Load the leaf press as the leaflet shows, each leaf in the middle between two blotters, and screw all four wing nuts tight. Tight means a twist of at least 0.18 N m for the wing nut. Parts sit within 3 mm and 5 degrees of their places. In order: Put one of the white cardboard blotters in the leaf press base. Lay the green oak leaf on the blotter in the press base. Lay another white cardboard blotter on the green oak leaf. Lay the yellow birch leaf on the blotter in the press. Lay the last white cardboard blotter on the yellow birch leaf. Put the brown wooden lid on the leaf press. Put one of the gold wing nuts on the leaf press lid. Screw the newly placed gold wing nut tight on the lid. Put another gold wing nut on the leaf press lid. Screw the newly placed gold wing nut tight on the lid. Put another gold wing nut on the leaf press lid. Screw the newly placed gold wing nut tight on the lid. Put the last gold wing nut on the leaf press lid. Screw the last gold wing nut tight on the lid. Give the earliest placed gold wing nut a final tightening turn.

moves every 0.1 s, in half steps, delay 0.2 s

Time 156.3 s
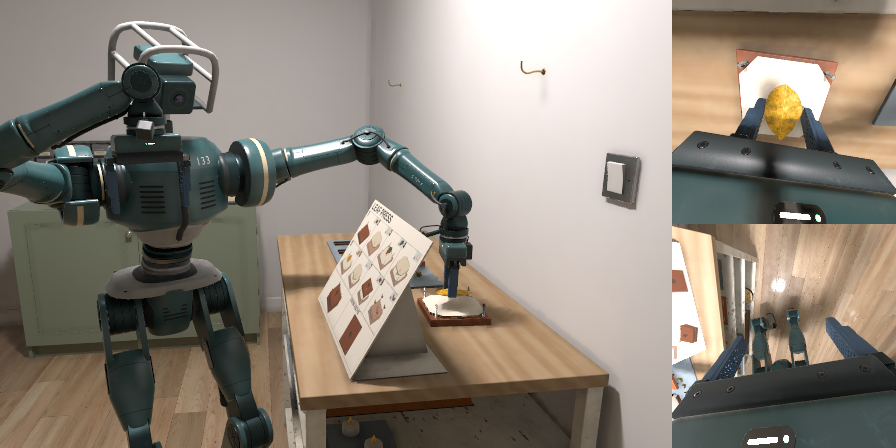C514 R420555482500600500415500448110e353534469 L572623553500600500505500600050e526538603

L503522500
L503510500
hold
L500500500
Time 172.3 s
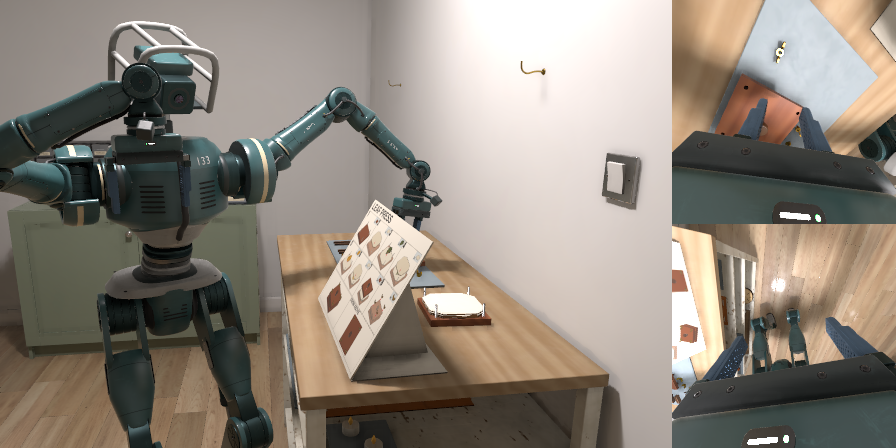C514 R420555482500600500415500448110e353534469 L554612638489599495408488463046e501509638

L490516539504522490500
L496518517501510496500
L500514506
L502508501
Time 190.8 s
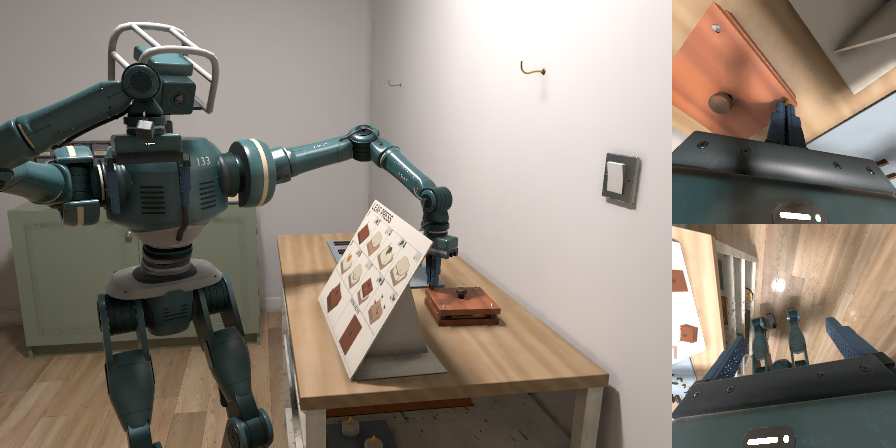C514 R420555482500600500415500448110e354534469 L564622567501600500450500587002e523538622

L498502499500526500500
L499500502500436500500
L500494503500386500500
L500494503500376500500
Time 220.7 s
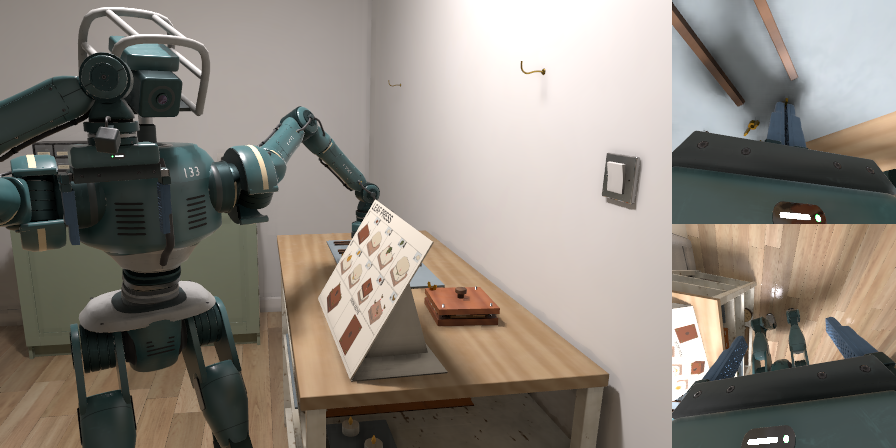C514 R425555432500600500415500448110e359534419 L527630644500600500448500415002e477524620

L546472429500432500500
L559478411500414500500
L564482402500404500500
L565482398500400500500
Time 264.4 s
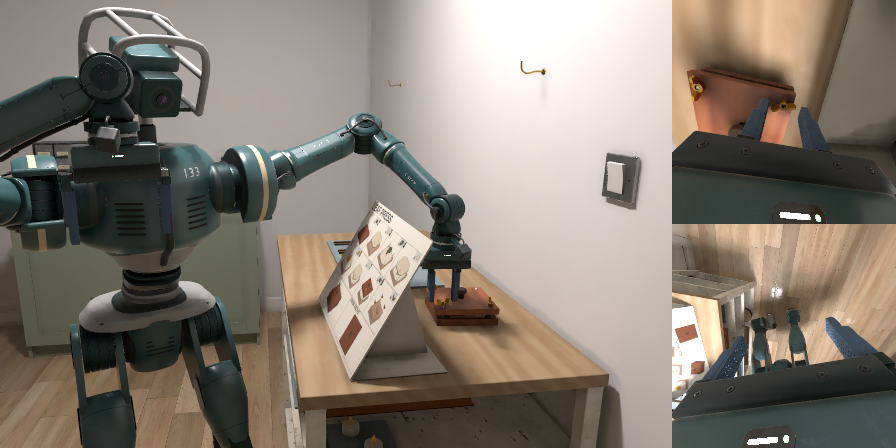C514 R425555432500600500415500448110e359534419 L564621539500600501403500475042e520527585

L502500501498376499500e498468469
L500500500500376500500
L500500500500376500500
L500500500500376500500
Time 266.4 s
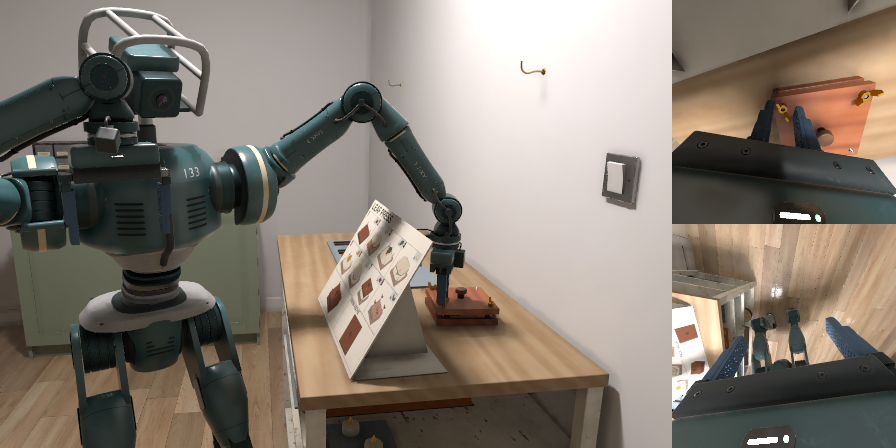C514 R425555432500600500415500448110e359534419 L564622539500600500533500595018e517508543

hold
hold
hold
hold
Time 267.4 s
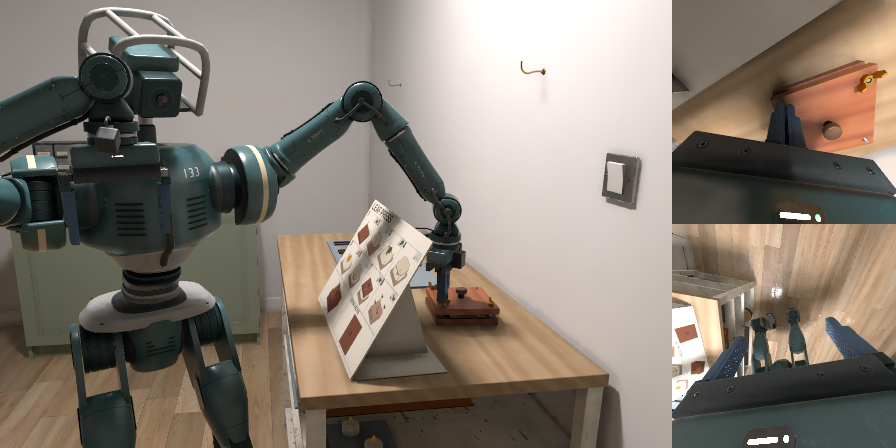C514 R425555432500600500415500448110e359534419 L565622540500600500570500572002e518509550

L498506499500626500500
L497506497499626502500
L497506497500626503500
L498506499502626501500
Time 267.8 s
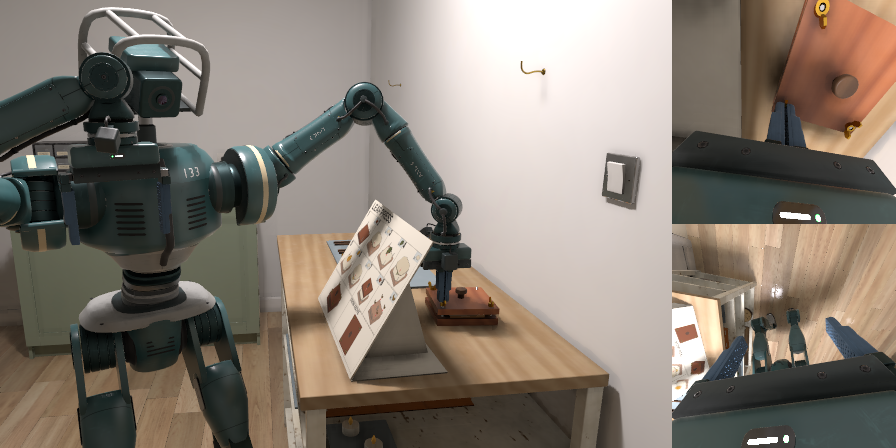C514 R425555432500600500415500448110e359534419 L565622540501600500600499490002e519511561

L497508500500626500500
L497508500499624502500
L496508502500624503500
L496508502502626501500
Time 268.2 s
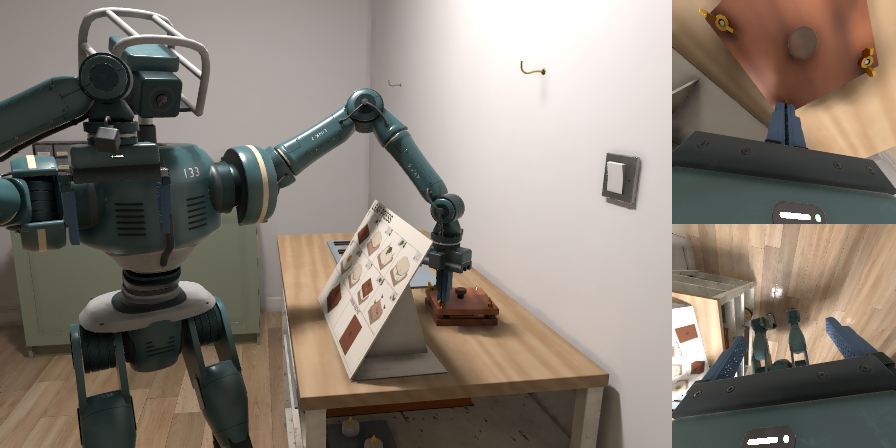C514 R425555432500600500415500448110e359534419 L565622539501600500555500416002e520516572

L496508502502626501500
L495508503502626501500
L496508505502626501500
L496508505502626501500
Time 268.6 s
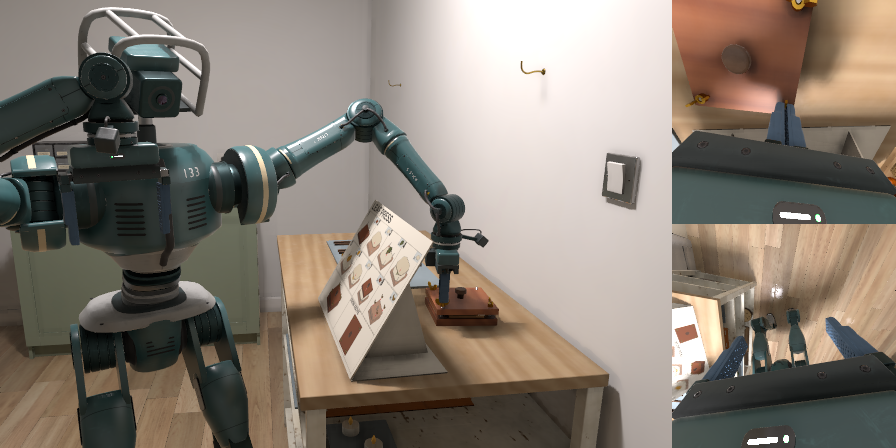C514 R425555432500600500415500448110e359534419 L565622538501600500470501405002e520522580

L499508504502626501500
L499508504502626501500
L500508506502626501500
L500508506502626501500
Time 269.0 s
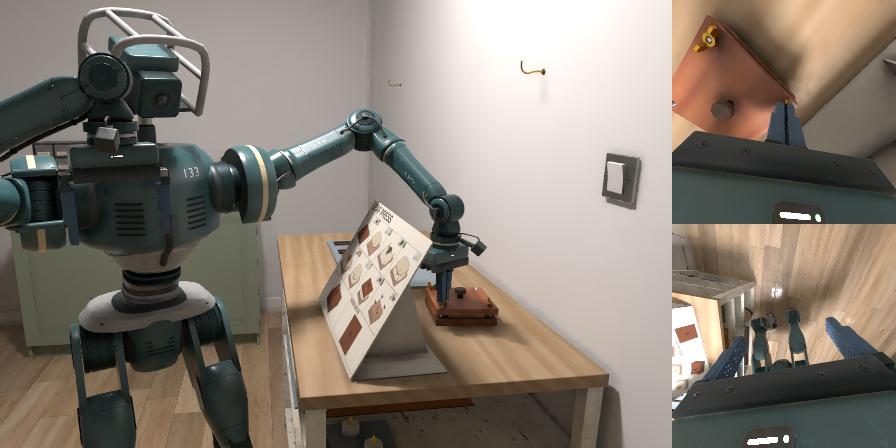C514 R425555432500600500415500448110e359534419 L564622538501600500407501464002e520528586

L500508506503626500500
L503508505501626498500
L503508505501626498500
L505506504501626498500
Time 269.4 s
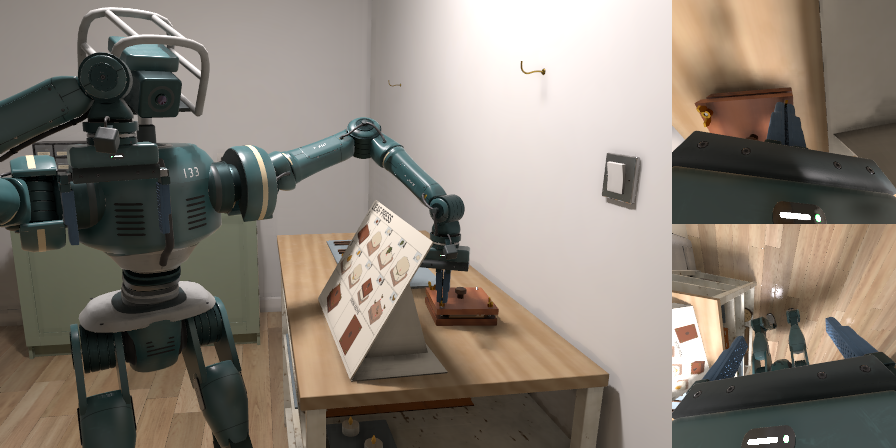C514 R425555432500600500415500448110e359534419 L564622539500600499413501550002e520532589

L503504503503608500540
L503502503501526498500
L504502501500436500500
L502498501500386500500e502480486
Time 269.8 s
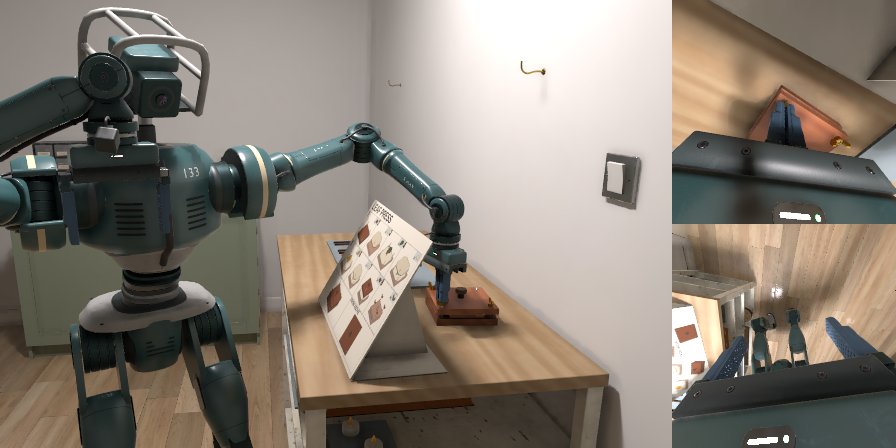C514 R425555432500600500415500448110e359534419 L564622539500600500474500597008e520535591

L502498501500376500500
L500498500500376500500
L500498500500376500500
L500500500500374500500
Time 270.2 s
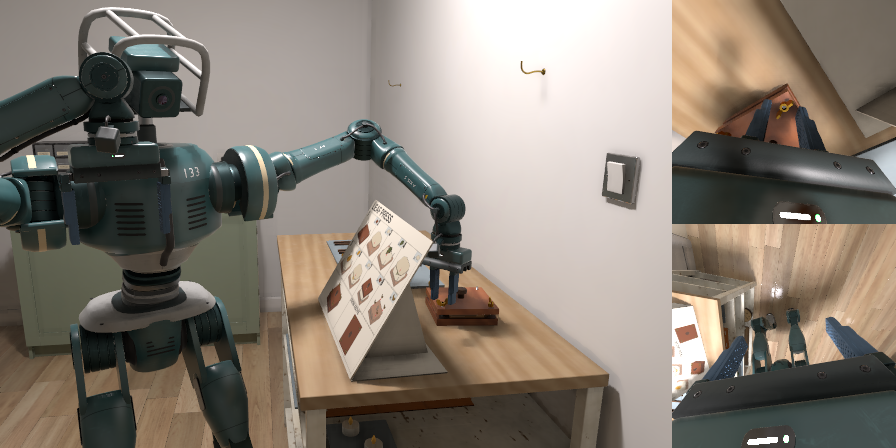C514 R425555432500600500415500448110e359534419 L565622539501600500414500551042e520531588

L500500500500374500500
L500500500500376500500
L500500500500376500500
L500500500500376500500
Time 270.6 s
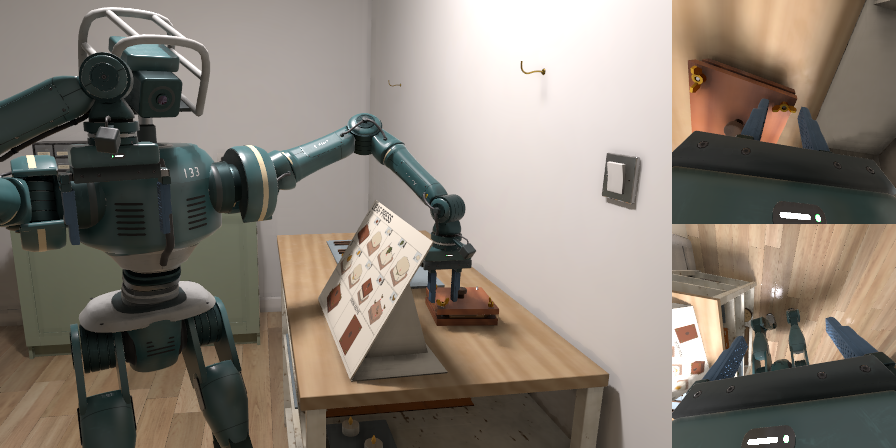C514 R425555432500600500415500448110e359534419 L565622539500600500407500464042e520527585

L500498500500376500500
L500498500500376500500e499466465
L500500500500374500500
L500500500500374500500
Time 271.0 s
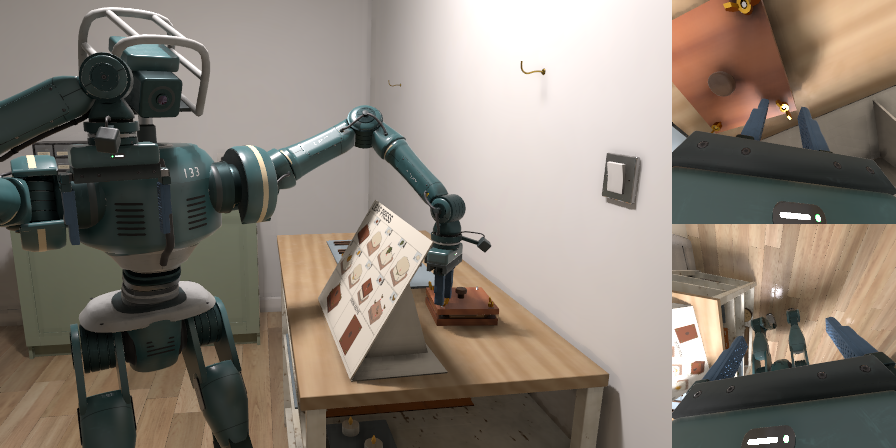C514 R425555432500600500415500448110e359534419 L565621539500600500468500405042e520521579

L500500500500376500500
L500500500500376500500
L500500500500376500500
L502500501500376500500
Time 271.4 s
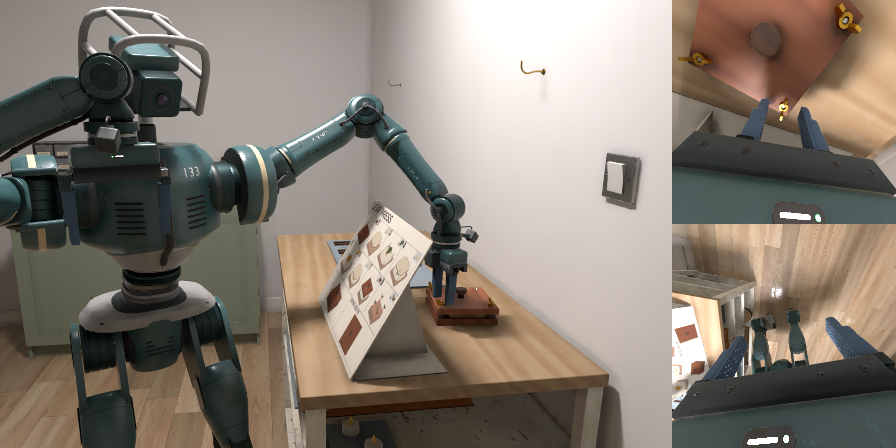C514 R425555432500600500415500448110e359534419 L565622539500600500554500416042e520515570

L502500501500376500500
L500500500500376500500
L498500499500376500500
L500500500500376500500
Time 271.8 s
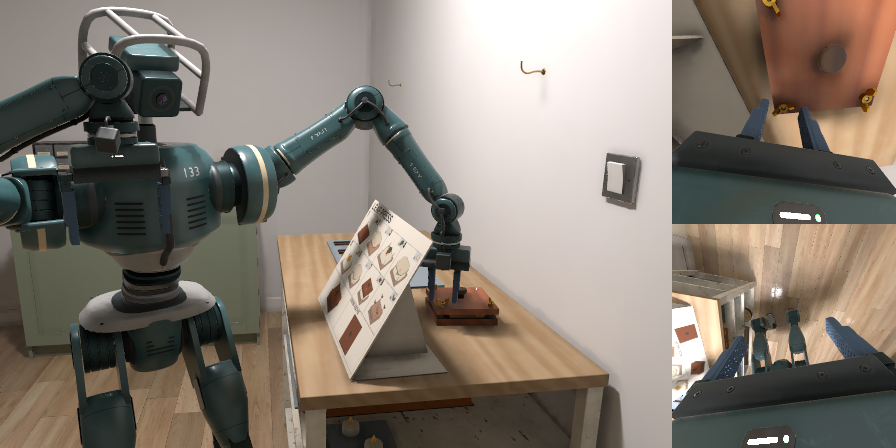C514 R425555432500600500415500448110e359534419 L565622539500600500599500490042e519511559

L500500500500376500500
L502500501500376500500
L500500500500386500460
L500500500500426500460
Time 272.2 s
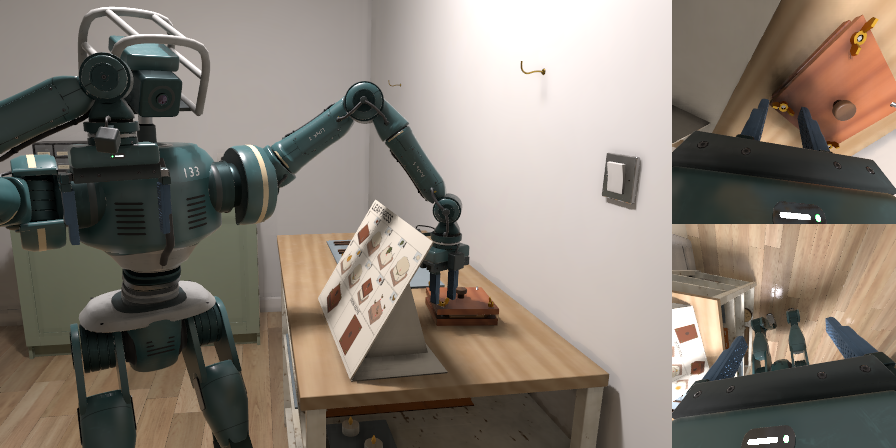C514 R425555432500600500415500448110e359534419 L565622539500600500570500571042e518509548

L500500500500470500462
hold
hold
hold
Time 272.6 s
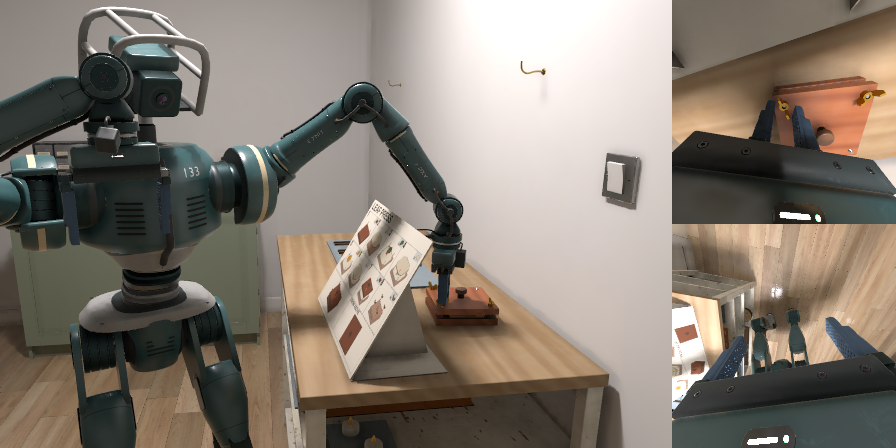C514 R425555432500600500415500448110e359534419 L565622540500600500532500595016e517509543

hold
hold
hold
hold
L500502500500550500500
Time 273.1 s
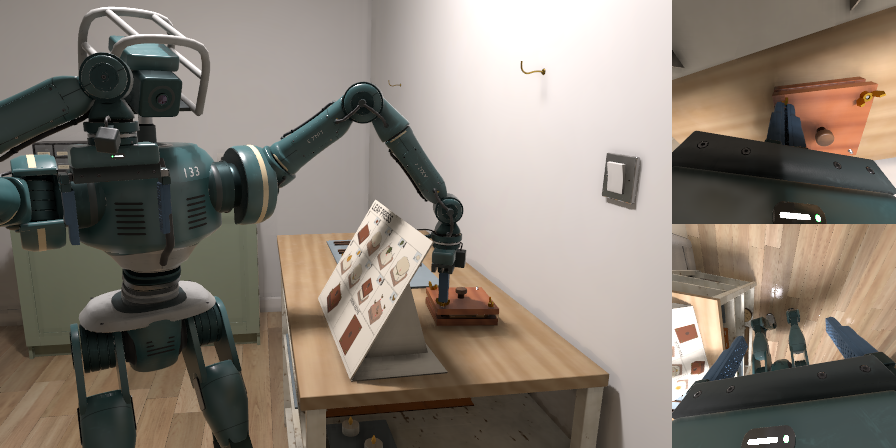C514 R425555432500600500415500448110e359534419 L565622539500600500533500594002e517509543

L500506500500600500500
L500508500500624500500
L499510502500624500500
L500510503500626500500
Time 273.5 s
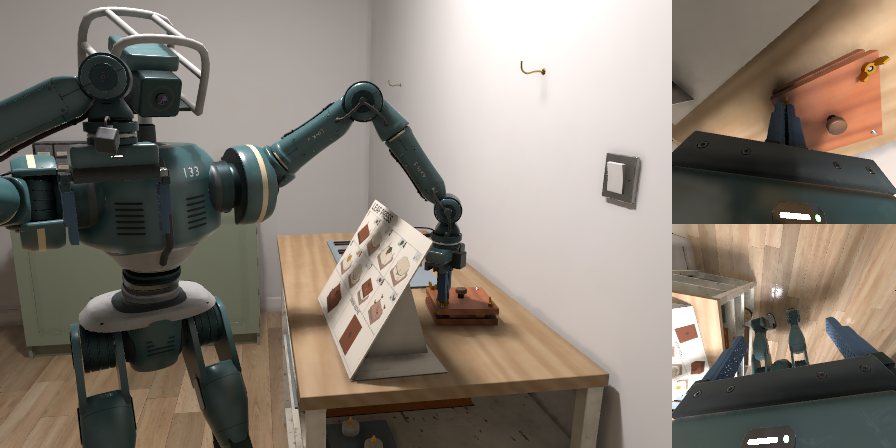C514 R425555432500600500415500448110e359534419 L565622539500600500578500563002e518509550

L500510503499626502500e509520563
L502510501502626501500e509524563
L502510501500626500500e507526559
L502510501500626500500
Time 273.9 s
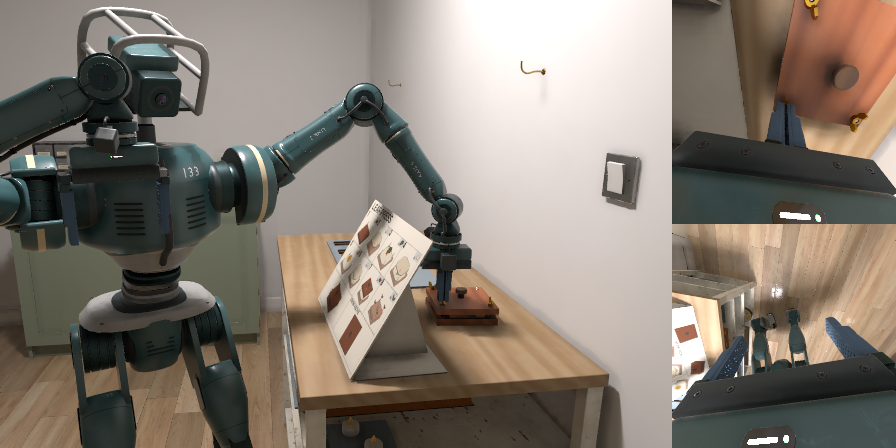C514 R425555432500600500415501448110e359534419 L565622539500600500598500479002e519512562

L502510501500626500500
L502508501500626500500
L502508501500626500500
L503508500500626500500
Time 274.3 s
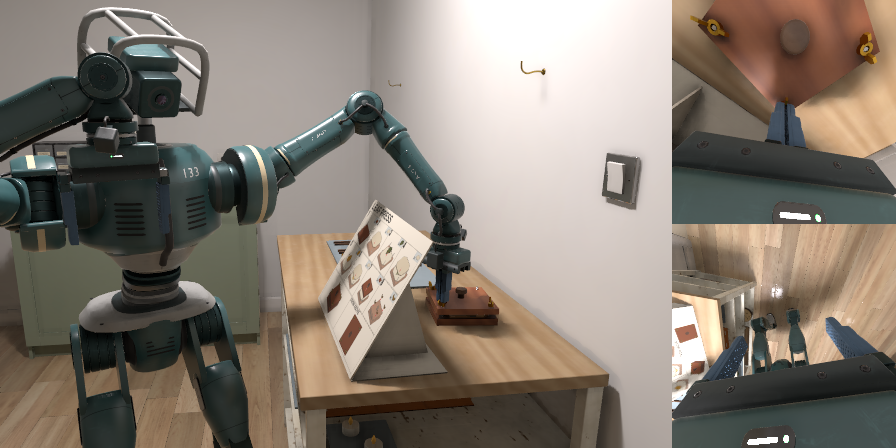C514 R425555432500600500415501448110e359534419 L565622539500600500545501411002e520517572

L503508500500626500500
L503508500500626500500
L503508500499626502500
L503508500499624502500
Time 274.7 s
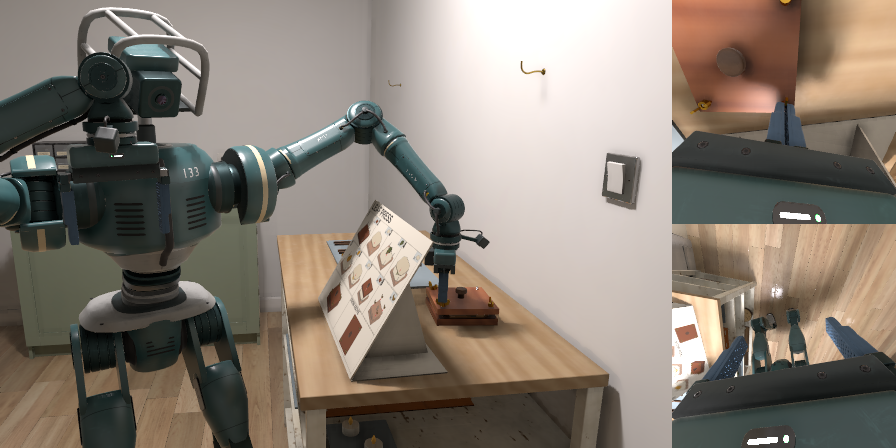C514 R425555432500600500415501448110e359534419 L565622539500600501458501409002e520523581

L503508500500624500500
L503508500500626500500
L501508498500626500500
L501508498500626500500
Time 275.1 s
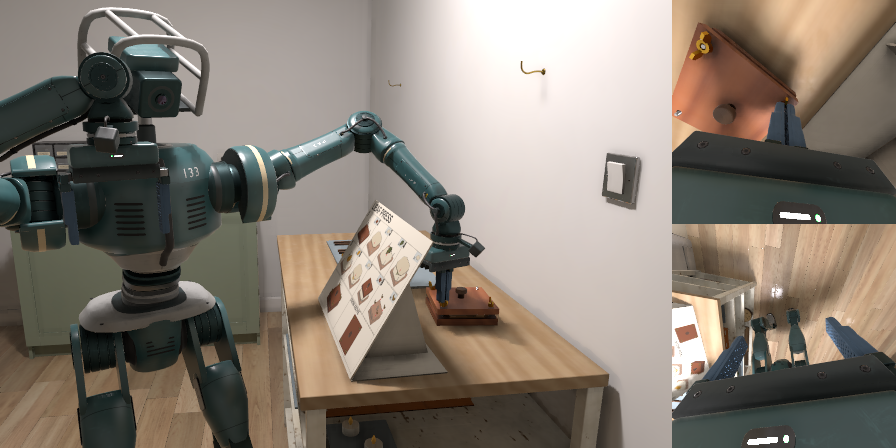C514 R425555432500600500415501448110e359534419 L565622539501600501403501475002e520528586

L501508498500626500500
L501508498500626500500
L501508498500626500500
L501506498502626501500
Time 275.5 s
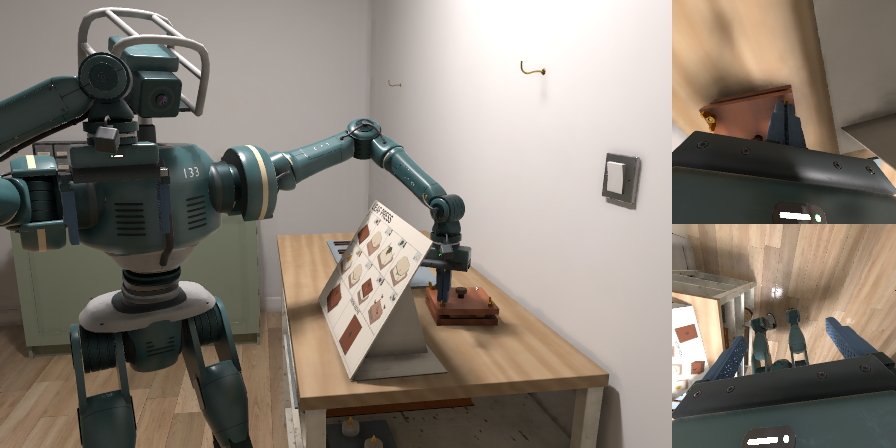C514 R425555432500600500415500448110e359534419 L565622539501600500420501559002e520533589

L500504500502610501540
L498504499500528500500
L497502500498436499500e498482493
L497498500500386500500
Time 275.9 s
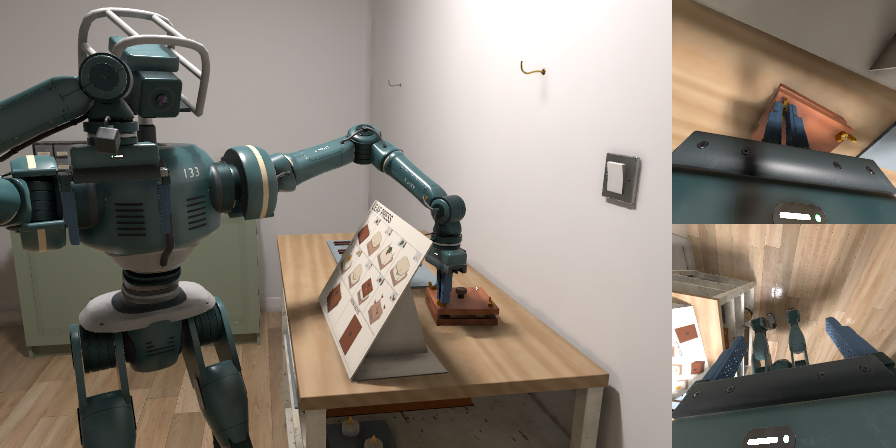C514 R425555432500600500415500448110e359534419 L565622539500600500470500596016e520535590

L499496502500376500500
L500498500500374500500
L500500500500374500500
L500500500498376499500
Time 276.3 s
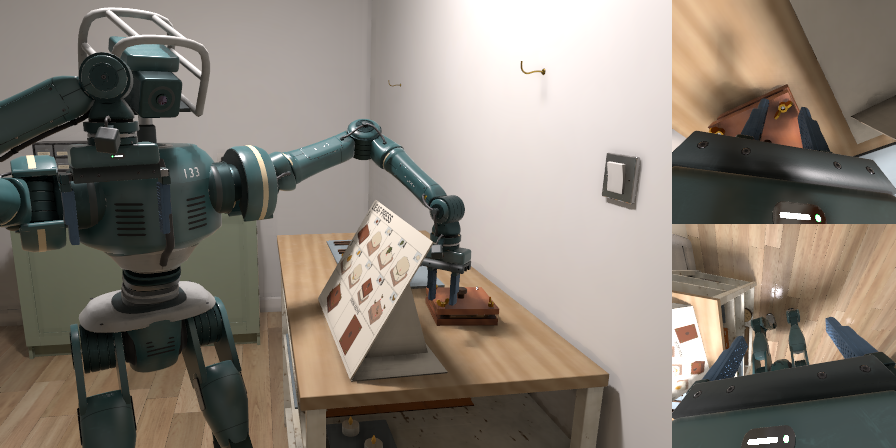C514 R425555432500600500415500448110e359534419 L564622539501600501409500541042e520531588

L500500500498376499500
L500500500500376500500e501474477
L500502500500376500500
L500500500500376500500
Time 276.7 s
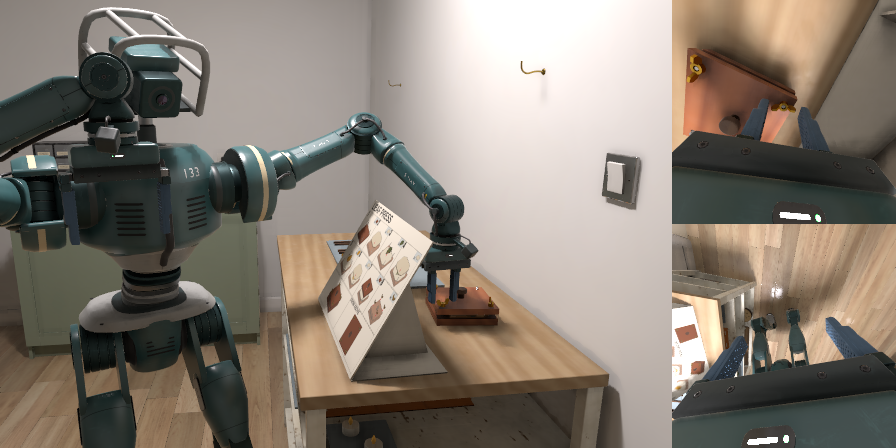C514 R425555432500600500415500448110e359534419 L564622539500600500411501455042e520527585

L498500499500374500500
L500498500500374500500
L500500500500376500500e499470462
L500500500500376500500
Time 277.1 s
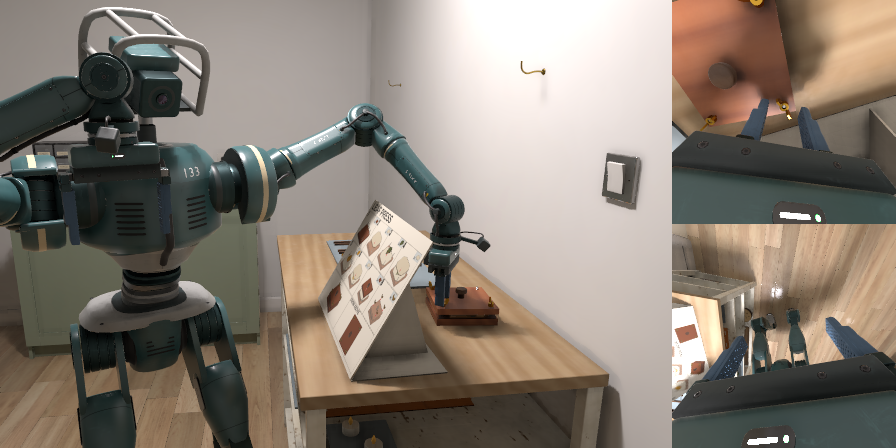C514 R425555432500600500415500448110e359534419 L565622539500600501479501402042e520521579

L500500500500376500500
L500500500498376499500
L500500500500376500500
L500500500500376500500
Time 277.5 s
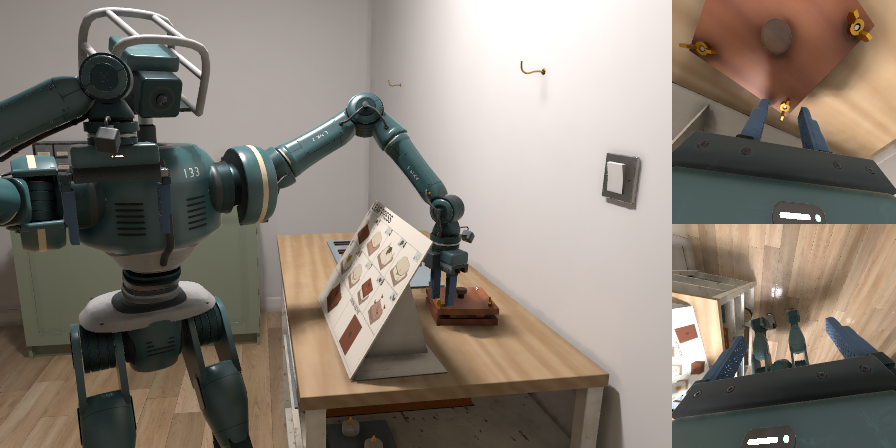C514 R425555432500600500415500448110e359534419 L565622539500600500563500422042e520515570

L500500500500376500500
L500500500500376500500
L500500500500376500500
L500498500500376500500
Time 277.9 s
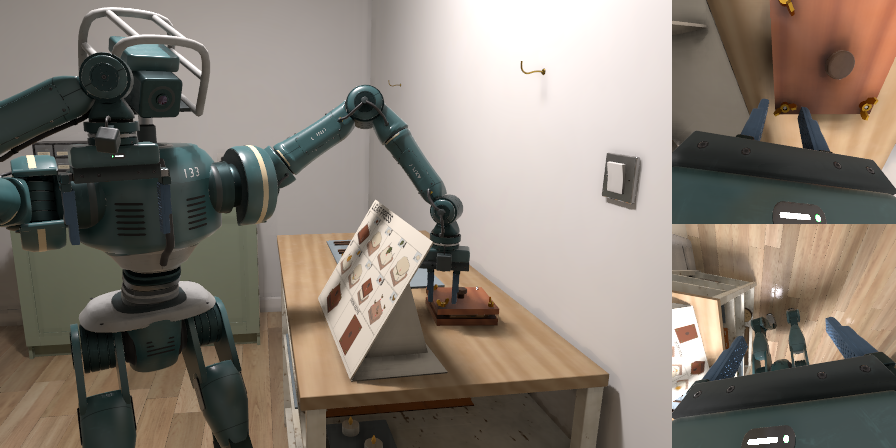C514 R425555432500600500415500448110e359534419 L565622539500600500600500500042e519511559

L500498500500376500500
L499500502500376500500
L500500500500384500460
L500500500500426500460
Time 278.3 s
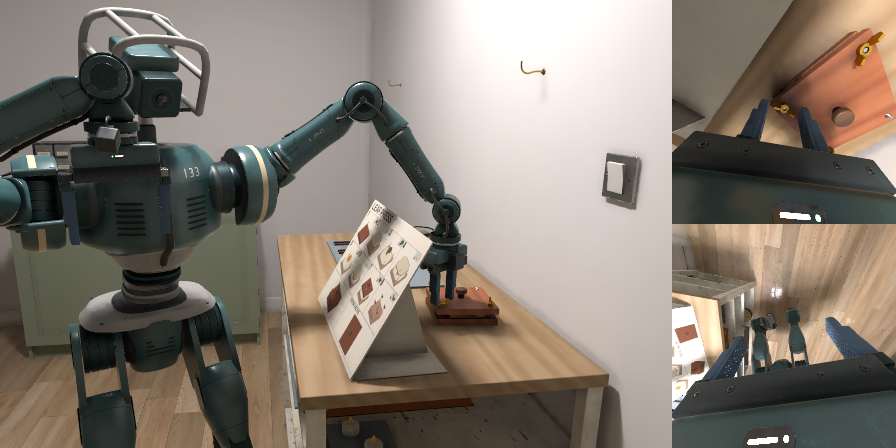C514 R425555432500600500415500448110e359534419 L565622540500600500562500578042e518509547

L500500500500472500460
L500500500
hold
hold
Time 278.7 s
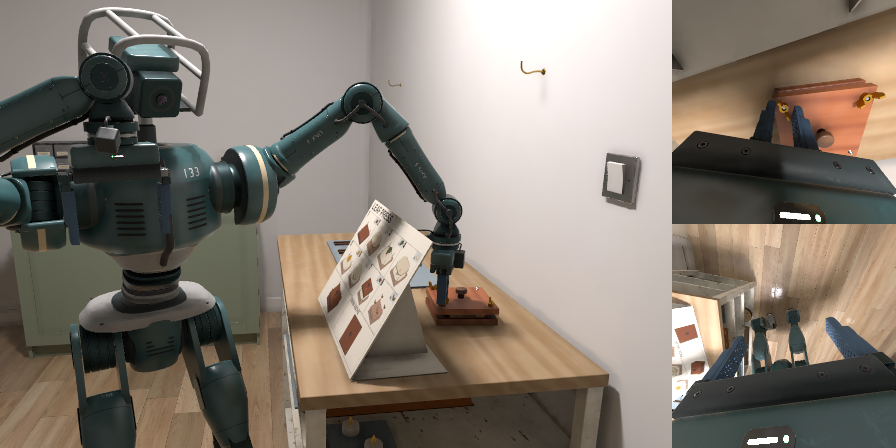C514 R425555432500600500415500448110e359534419 L564622540500600500533500594015e517509543

hold
hold
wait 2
L500502500500548500500
L500506500500598500500
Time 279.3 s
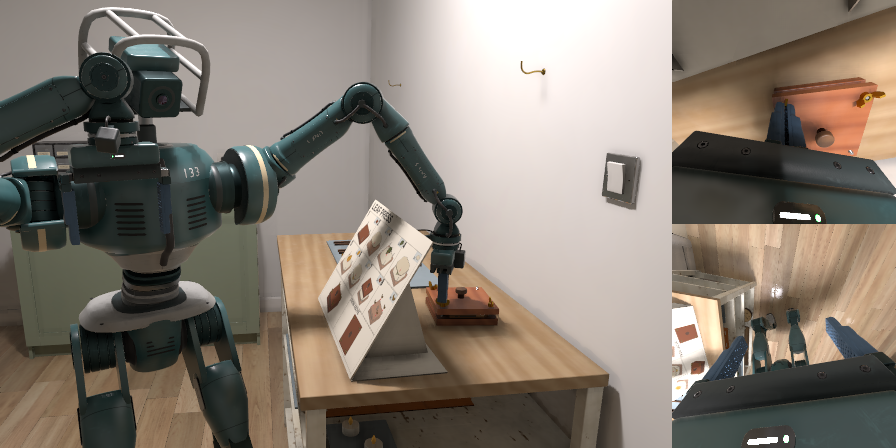C514 R425555432500600500415500448110e359534419 L565622540500600500534500594002e517509543

L500508500499622502500
L500510500499626502500
L500510500499626502500
L500510500500626500500
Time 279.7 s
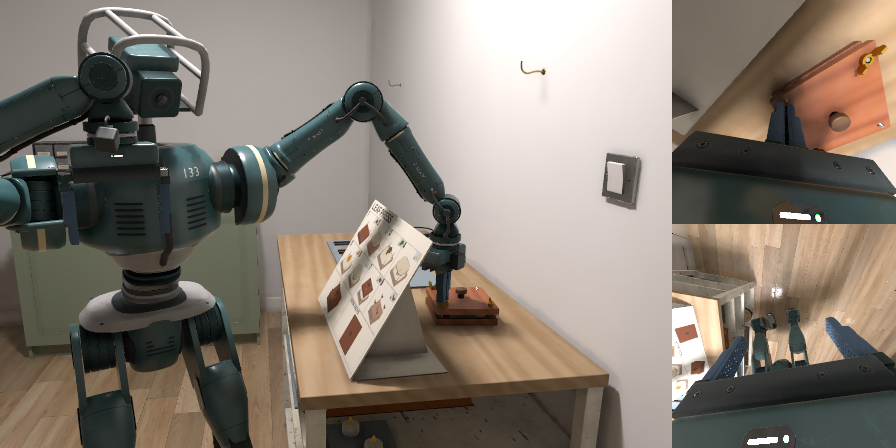C514 R425555432500600500415500448110e359534419 L565622540500600500584500554002e518509553

L498510499500626500500e508522560
L498510499500626500500
L498510499499624502500
L497510500500624503500
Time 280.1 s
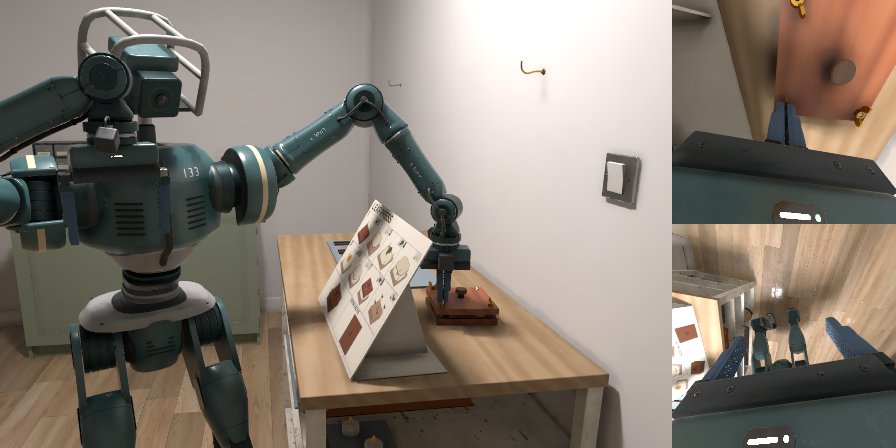C514 R425555432500600500415500448110e359534419 L565622540500600500595500467002e519512564

L496510499500626503500
L496510499499626502500
L496510499499626502500
L494510500499626502500
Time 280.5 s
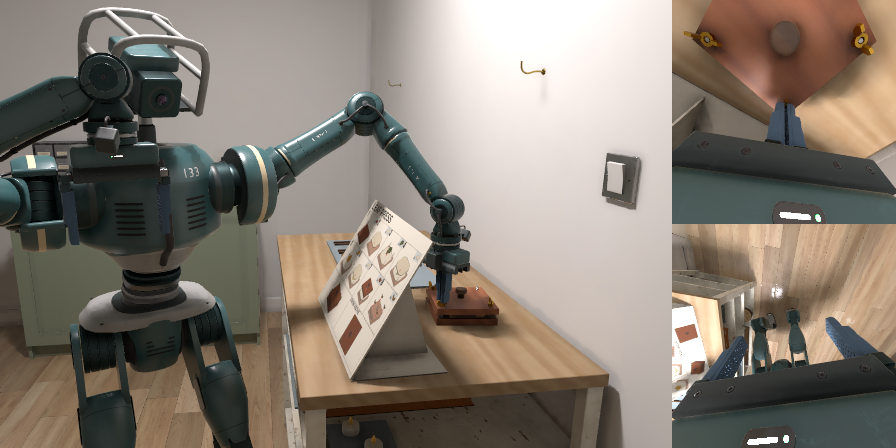C514 R425555432500600500415500448110e359534419 L565622539500600501534501406002e520518575

L494510500502626501500
L496510502502624501500
L496510502500624503500
L496510502500626503500
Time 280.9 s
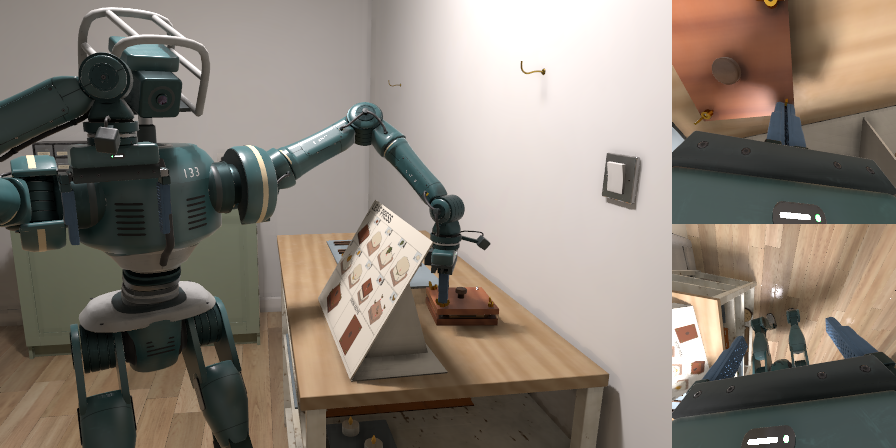C514 R425555432500600500415500448110e359534419 L565622539501600501448501414002e520524582

L496510502502626501500
L496510502502626501500
L496510502502626501500
L497510503502626501500
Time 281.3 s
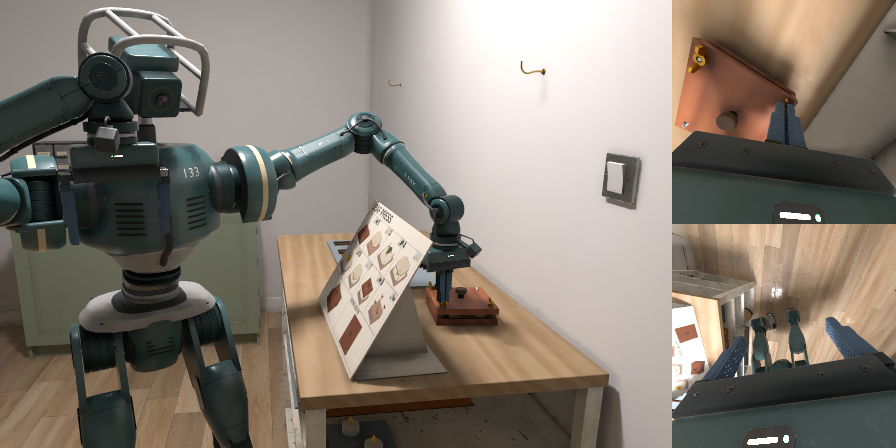C514 R425555432500600500415500448110e359534419 L565622539502600500401502486002e520529587

L499510502502626501500
L499510502502626501500
L499506502503626500500
L499504502503608500540
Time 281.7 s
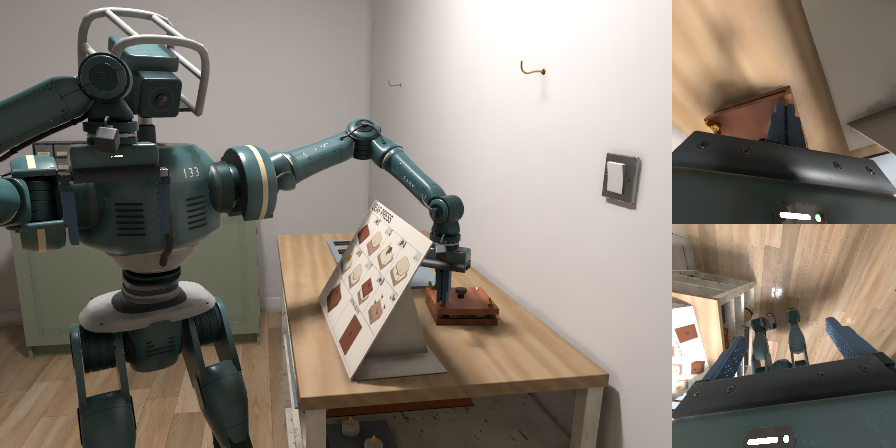C514 R425555432500600500415500448110e359534419 L564622539501600499427501569002e520533590

L499504502502526501500
L500500503500436500500e500488494
L502498501500388500500
L500498500500378500500
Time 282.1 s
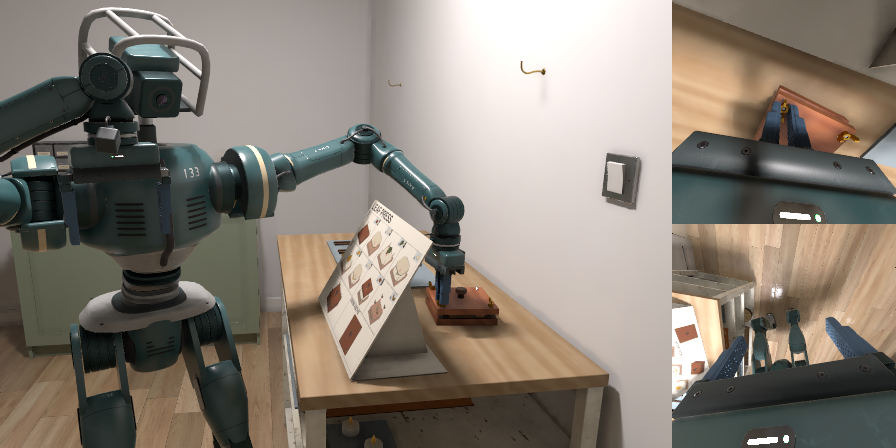C514 R425555432500600500415500448110e359534419 L564623540500600500463500593020e520534590

L500500500500376500500
L500500500500376500500e500476484
L500500500500376500500
L500500500500376500500
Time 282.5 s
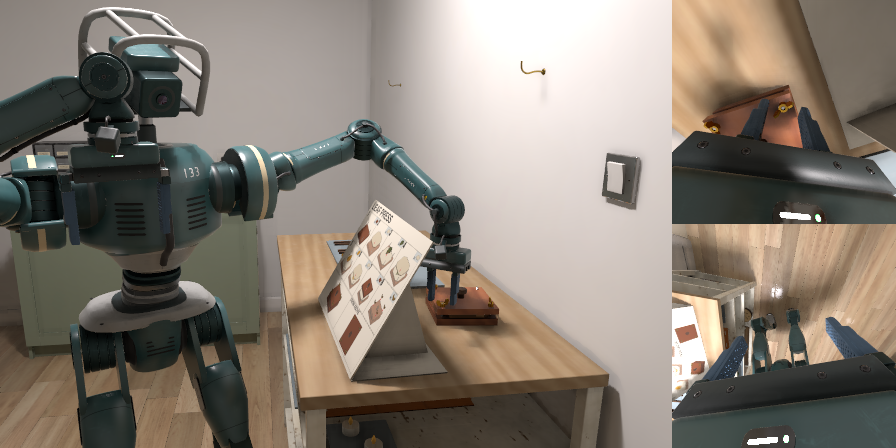C514 R425555432500600500415500448110e359534419 L564622539500600500405500532042e520530588

L500500500500376500500
L500502500500376500500
L500500500500376500500
L501500498500384500460e499472470
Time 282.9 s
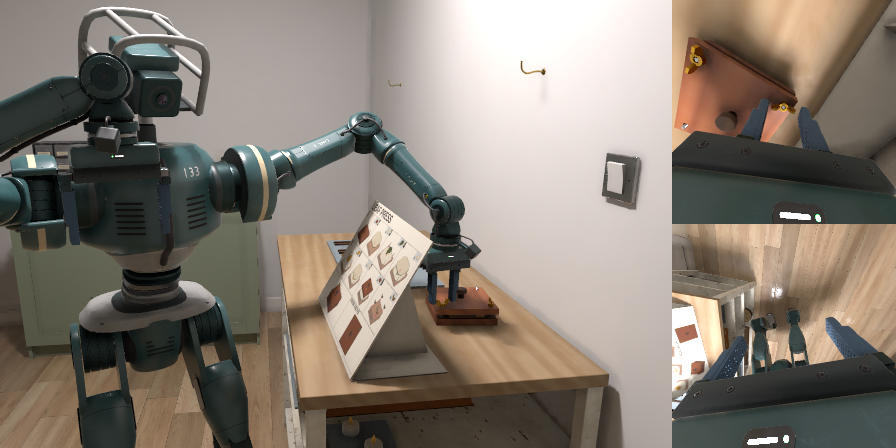C514 R425555432500600500415500448110e359534419 L564622539500600500415500447042e521526584

L500500500500426500460
L500500500501472498461
hold
L500500500500500500500
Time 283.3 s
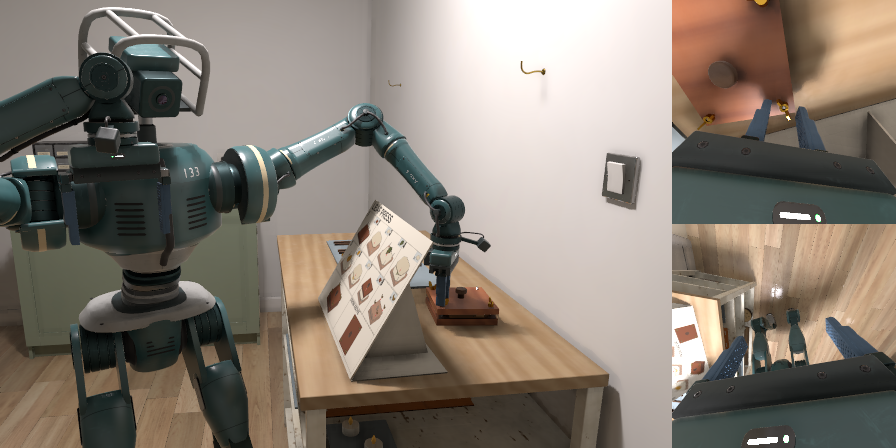C514 R425555432500600500415500448110e359534419 L565623539500600500466500406026e520522580

hold
hold
hold
hold
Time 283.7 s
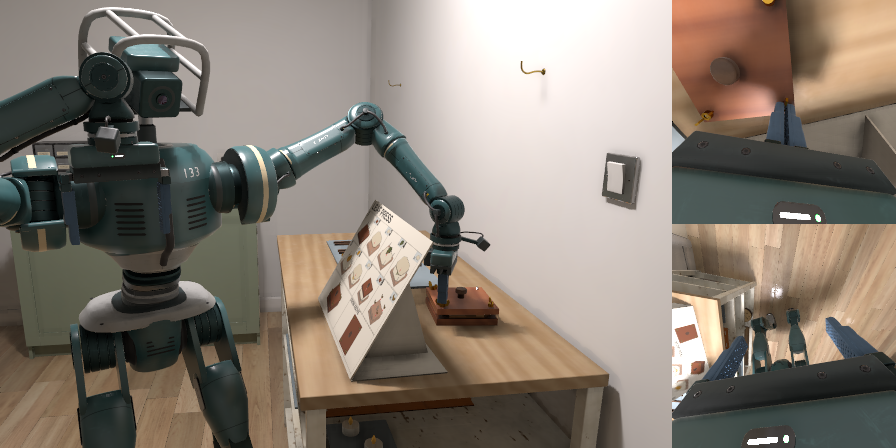C514 R425555432500600500415500448110e359534419 L565622539500600500466501406002e520522580

hold
L500508500500500500508
L500512500500506500500
L499514502500538500500
L499512502500572500500
L499512502499592502500
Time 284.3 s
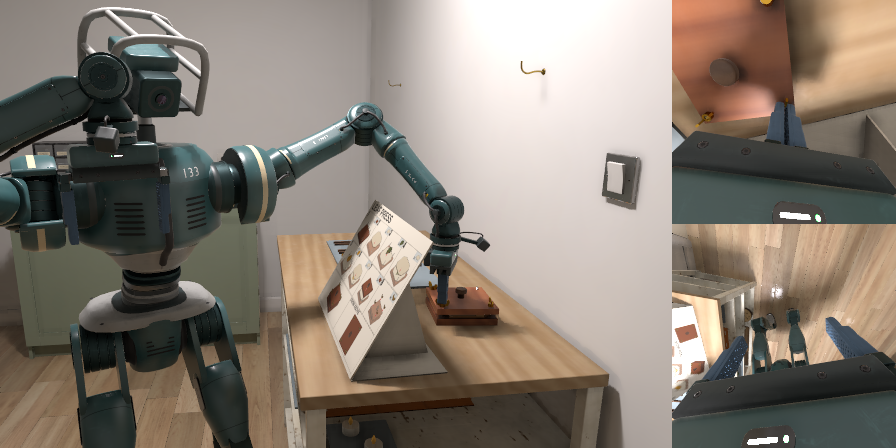C514 R425555432500600500415500448110e359534419 L565623539501600501457501410003e521523580

L499512502500596503500
L499512502502596501500
L499510502502596501500
L499510502500596500500
